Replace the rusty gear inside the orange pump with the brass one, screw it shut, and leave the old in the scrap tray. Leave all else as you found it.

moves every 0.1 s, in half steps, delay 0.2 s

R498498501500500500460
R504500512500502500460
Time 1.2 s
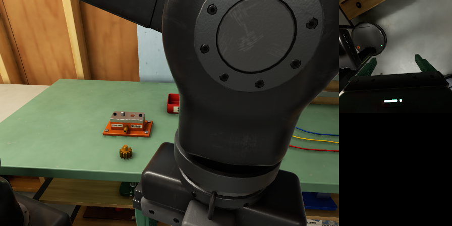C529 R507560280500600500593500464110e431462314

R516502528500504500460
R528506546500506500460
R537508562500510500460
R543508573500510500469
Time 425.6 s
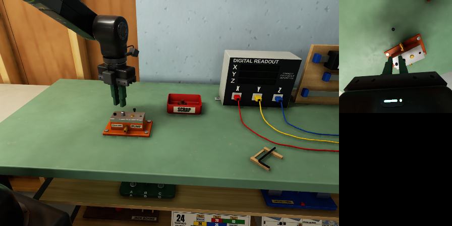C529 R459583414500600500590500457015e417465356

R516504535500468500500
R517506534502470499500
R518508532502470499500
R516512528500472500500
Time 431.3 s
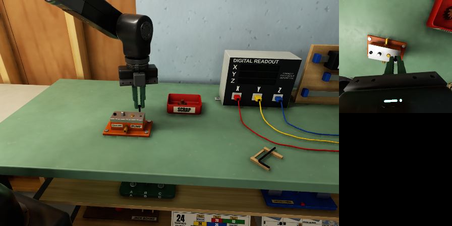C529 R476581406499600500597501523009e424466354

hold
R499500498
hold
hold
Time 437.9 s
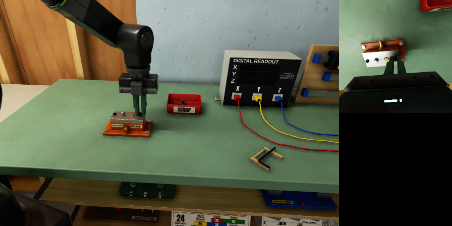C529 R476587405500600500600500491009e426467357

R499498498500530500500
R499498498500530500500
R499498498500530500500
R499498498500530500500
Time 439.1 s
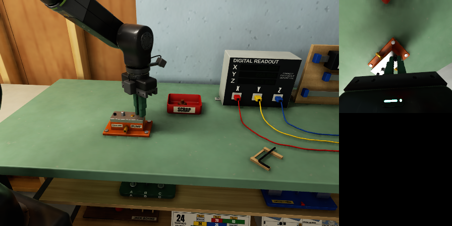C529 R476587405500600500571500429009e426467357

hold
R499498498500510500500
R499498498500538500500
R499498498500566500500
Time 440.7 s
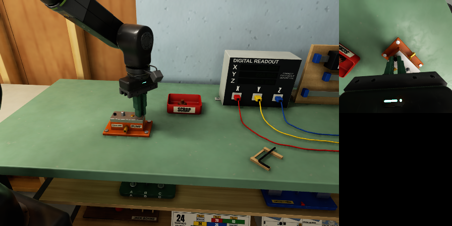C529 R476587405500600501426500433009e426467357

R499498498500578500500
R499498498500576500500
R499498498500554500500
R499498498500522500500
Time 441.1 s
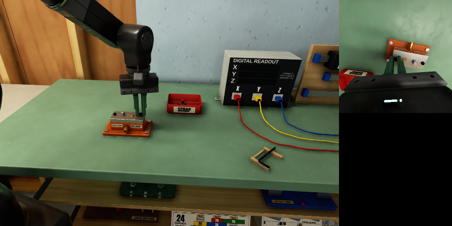C529 R476587405500600501401500486009e426467357

hold
hold
R499498498500500500515
R499498498500500500508
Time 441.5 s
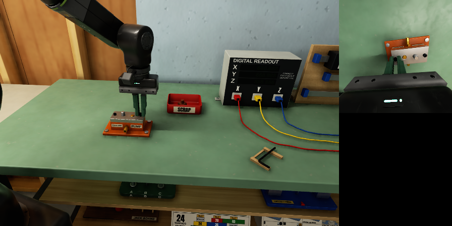C529 R476587406500600501401500510009e426467357

hold
hold
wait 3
R499500498500486500500
R499500498500440500500
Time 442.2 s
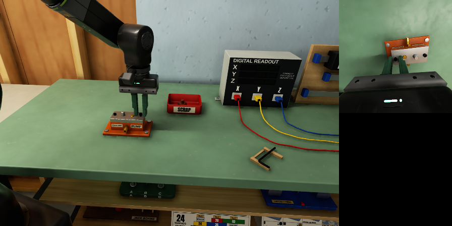C529 R476587405500600501401500510017e426467357

R499498498500400500500
R497498500500384500500
R497498500500382500500
R499500498500382500500
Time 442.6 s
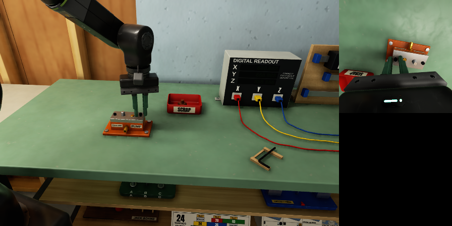C529 R476587405500600500405500470017e426467357

R500500497500382500500
R499498498500382500500
R499498498500382500500
R499498498500382500500
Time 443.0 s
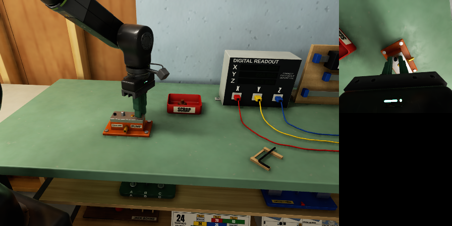C529 R476588405500600500464500407017e426467357

R499500498500382500500
R499500498500382500500
R499498498500382500500
R497498500500382500500
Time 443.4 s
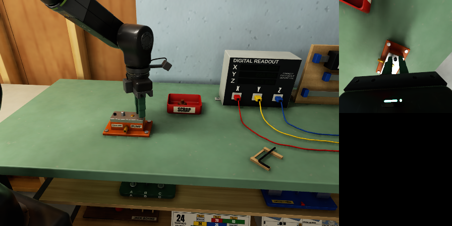C529 R476587405500600500551500414017e426467357

R497498500500396500500
R499500498500442500500
R500500497500482500500
R499498498
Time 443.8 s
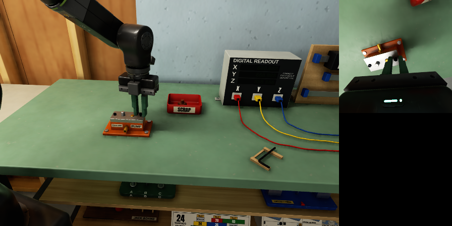C529 R476587405500600500598500482017e426467357

hold
hold
R500500500502500499497
hold
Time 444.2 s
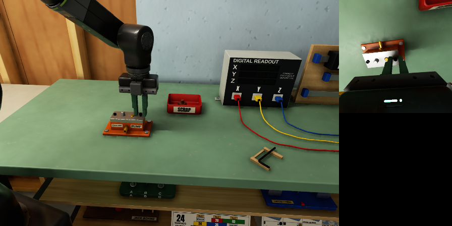C529 R476587405500600499599500490017e426467357

R499498498
hold
R499498498500500500497
hold
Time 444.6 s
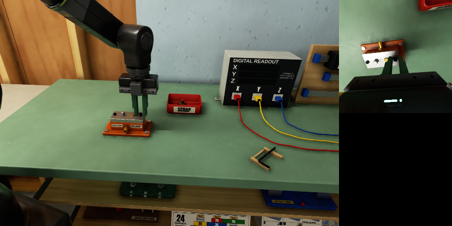C529 R476588405500600500600500490014e426467357

R499500498500500500497
hold
hold
hold
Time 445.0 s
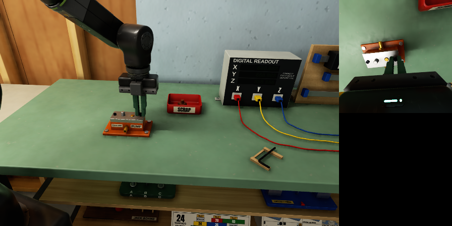C529 R476587405500600500600500490009e426467357

R499500498500502500497
hold
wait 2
R499500498500508500500
R499498498500538500500
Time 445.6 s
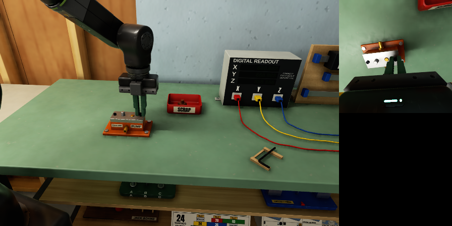C529 R476587405500600500599500489008e426467357

R499498498500566500500
R499498498500578500500
R499498498500580500500
R499498498500578500500
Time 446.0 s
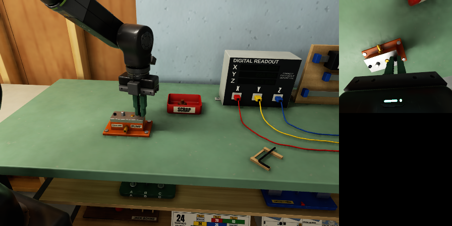C529 R476587405500600500593500463008e426467357

R499498498500578500500
R499498498500578500500
R499498498500578500500
R499498498500578500500
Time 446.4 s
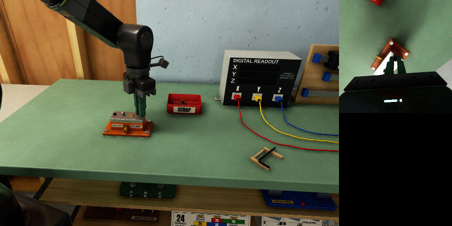C529 R476587405500600500556500417008e426467357

R499498498500578500500
R499498498500578500500
R499498498500578500500
R499498498500580500500
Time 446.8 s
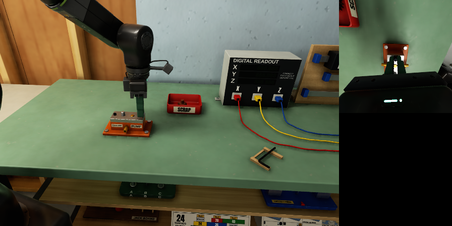C529 R476587405500600500500500400008e426467357

R499498498500580500500
R499498498500578500500
R499498498502578499500
R499498498502578499500
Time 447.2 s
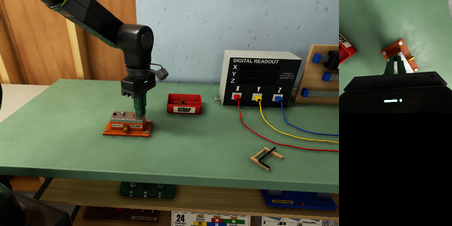C529 R476587405500600500443500418008e426467357

R499498498500578500500
R499498498500578500500
R499498498500578500500
R499498498500568500500
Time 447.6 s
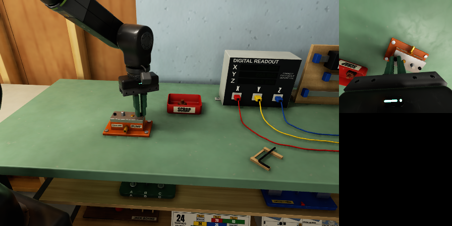C529 R476587405500600500407500464008e426467357

R499498498500538500500
R499498498500512500500
hold
hold
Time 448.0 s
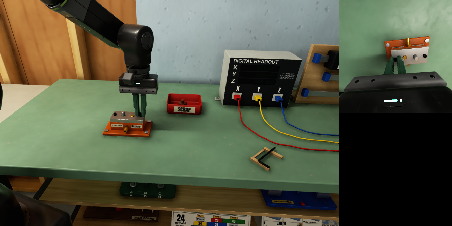C529 R476588405500600500400500510008e426467357

R499498498500500500508
hold
hold
hold
hold
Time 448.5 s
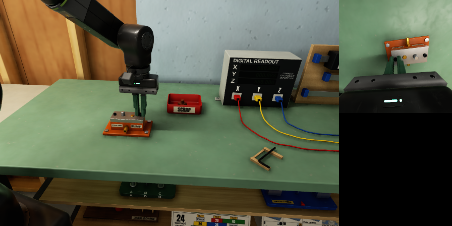C529 R476587405500600500401500511014e426467357

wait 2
R499500498500486500500
R499500498500440500500
R499498498500400500500
R497498500500384500500
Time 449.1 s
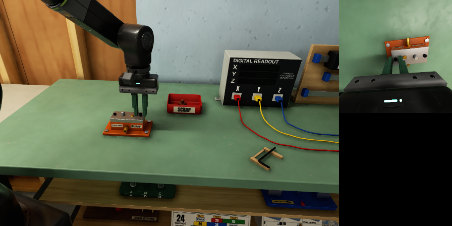C529 R476587405500600500400500506016e426467357

R497498500500382500500
R499500498500382500500
R499500498500382500500
R499498498500382500500
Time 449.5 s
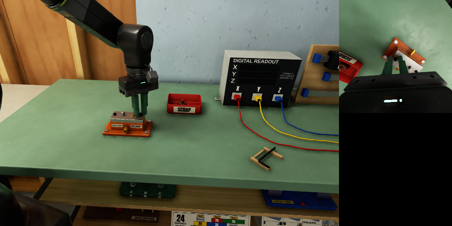C529 R476587405500600500427500431016e426467357

R499498498500382500500
R499498498500382500500
R500500500500382500500
R500500500500382500500
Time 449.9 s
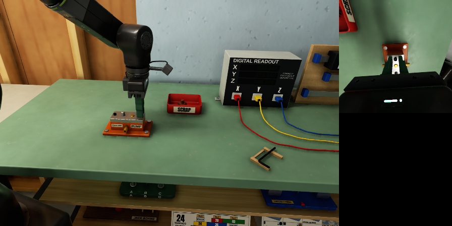C529 R476587405500600500508500400016e426467357

R499498498500382500500
R499498498500382500500
R499498498500396500500
R499500498500442500500
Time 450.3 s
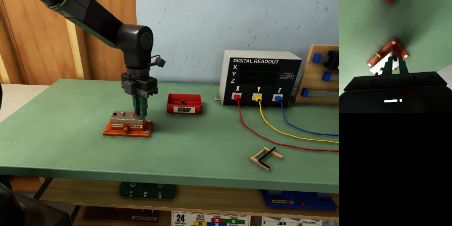C529 R476588405500600500583500444016e426467357

R499498498500482500500
hold
hold
hold
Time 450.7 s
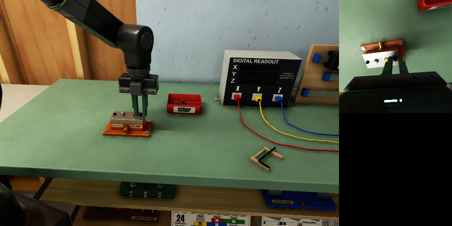C529 R476587405500600500599500490016e426467357

R499500498502500499497
hold
hold
hold
hold
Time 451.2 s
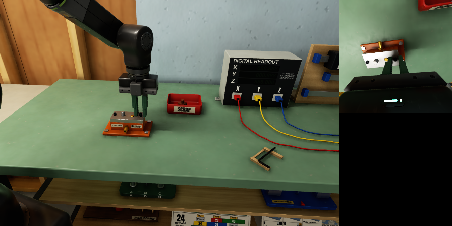C529 R476588405500600500599500490016e426467357

R497498500500500500497
hold
R499498498500500500497
hold
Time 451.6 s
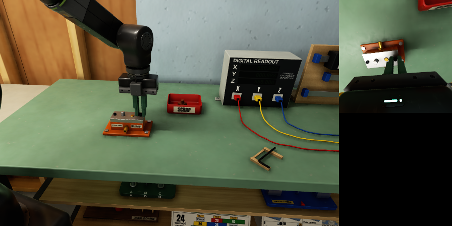C529 R476587405500600500599500490010e426467357

hold
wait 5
R499500498500510500500
R499500498500540500500
R499500498500568500500
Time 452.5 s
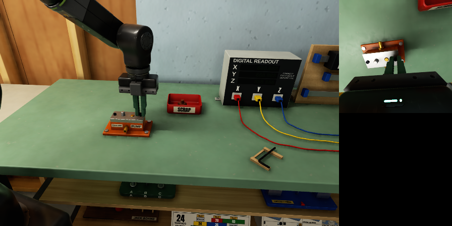C529 R476587405500600500599500490008e426467357

R499500498500578500500
R499498498500578500500
R499498498500578500500
R499498498500578500500
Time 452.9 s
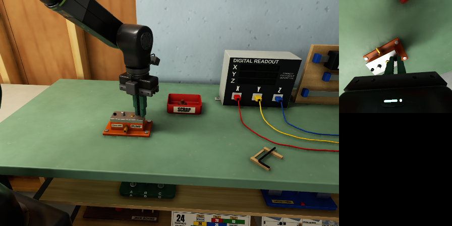C529 R476587405500600500586500449008e426467357

R499498498500578500500
R499498498500578500500
R499498498500578500500
R499498498500578500500
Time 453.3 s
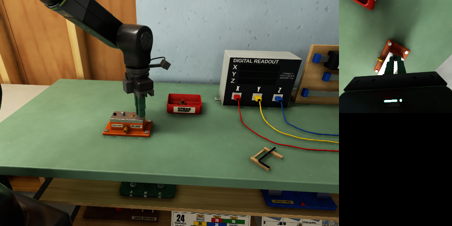C529 R476587405500600500543500409008e426467357

R499498498500578500500
R499498498500578500500
R499498498502578499500
R499498498502578499500
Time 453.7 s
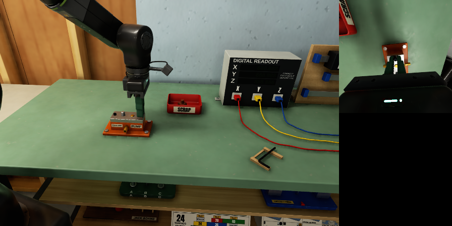C529 R476587405500600499484500401008e426467357

R499498498500578500500
R499498498501580502500
R499498498500580500500
R499498498500578500500
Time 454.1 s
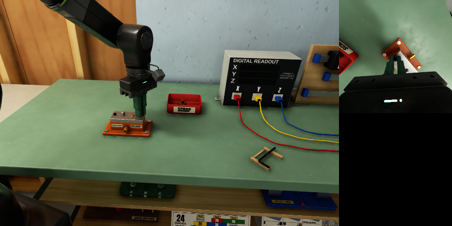C529 R476588405500600500432500427008e426467357

R499498498500578500500
R499498498502578499500
R499498498502568499500
R499498498500538500500
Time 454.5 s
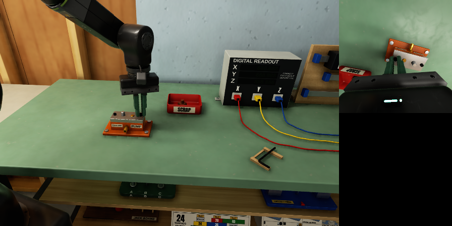C529 R476588405500600500402500479008e426467357

R499498498500512500500
hold
hold
R499498498500500500508
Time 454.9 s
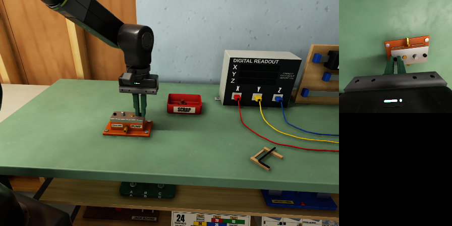C529 R476588405500600500401500511008e426467357

hold
hold
hold
hold
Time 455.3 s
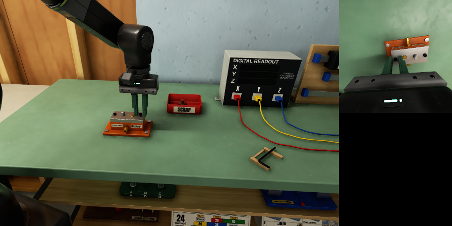C529 R476587405500600500401500511016e426467357

hold
R499500498500486500500
R499500498500440500500
R499498498500400500500
R497498500500384500500
R497498500500382500500
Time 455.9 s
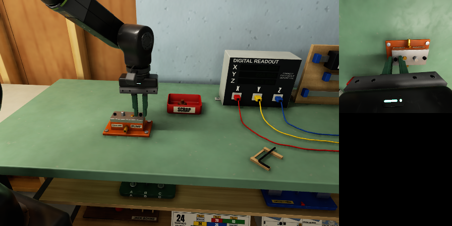C529 R476588405500600500400500491016e426467357

R499500498500382500500
R499500498500382500500
R499498498500382500500
R499498498500382500500
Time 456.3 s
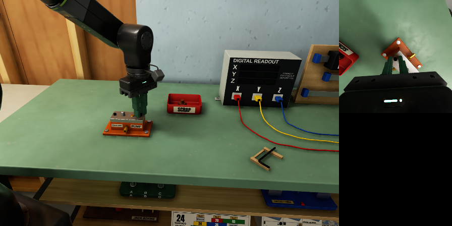C529 R476588405500600500444500417016e426467357

R499498498500382500500
R500500500500382500500
R500500500500382500500
R499498498500382500500
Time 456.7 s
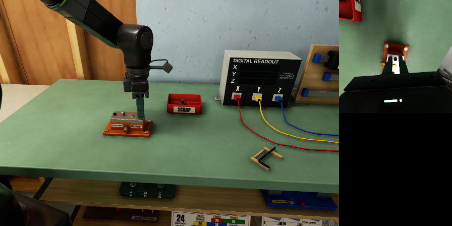C529 R476587405500600500530500405016e426467357

R499498498500382500500
R499498498500396500500
R499500498500442500500
R498498497500482500500
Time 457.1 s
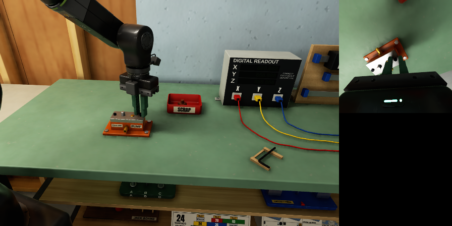C529 R476587405500600500593500464016e426467357

hold
R499498498
hold
hold
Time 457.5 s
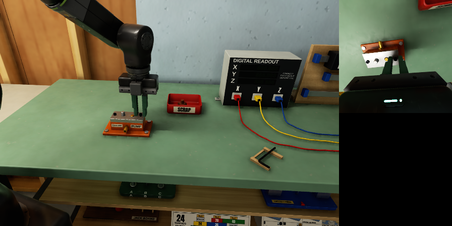C529 R476587405500600500599500489016e426467357

R499500498502500499497
hold
hold
hold
hold
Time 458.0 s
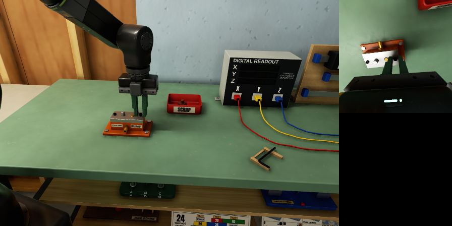C529 R476588405500600500599500489016e426467357

R500498500500500500497
hold
R499498498500500500497
hold
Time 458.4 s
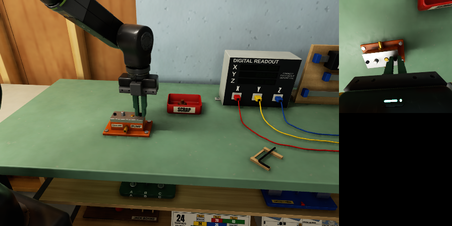C529 R477587405500600500599500489011e426467357

hold
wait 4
R499498498500510500500
R499500498500540500500
R499500498500568500500
